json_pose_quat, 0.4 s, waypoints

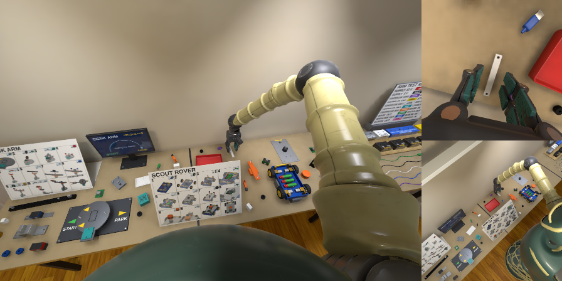R 815 -281 812, 0 0 -100, -4 100 0, 44. Base. Camera 128 -15 1674, 66 -12 -74, -18 -98 0
{"arm": {"position": [0.815, -0.281, 0.812], "rotation": [0.001, 0.020, -1.000, -0.002], "gripper": 0.044}, "base": [0.000, 0.000, 0.000]}

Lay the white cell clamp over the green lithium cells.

{"arm": {"position": [0.815, -0.281, 0.792], "gripper": 0.027}}
